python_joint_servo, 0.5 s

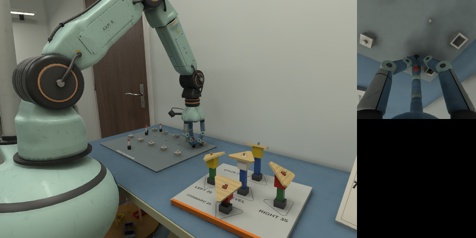R joints -4 41 102 -1 33 5, 503 38 35, 0 0 -100, 100 0 0, 2, tips 0 -10 147, 8 5 146, -8 4 146. Torso joints 322. Base. Camera -153 -591 348, 66 72 -23, 73 -68 -4
arm.servo_j([-0.075, 0.718, 1.786, -0.013, 0.571, 0.088])
arm.gripper.move(0.002)
arm.move_thumb(0.000, -0.010, 0.147)
arm.move_index(0.008, 0.005, 0.146)
arm.move_middle(-0.008, 0.004, 0.146)
torso.move(0.322)
base.move(0.000, 0.000, 0.000)

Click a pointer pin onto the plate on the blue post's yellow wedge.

arm.servo_j([-0.040, 0.629, 1.791, -0.006, 0.670, 0.038])
arm.gripper.move(0.000)
arm.move_thumb(0.000, -0.007, 0.145)
arm.move_index(0.001, 0.002, 0.142)
arm.move_middle(-0.001, 0.001, 0.143)
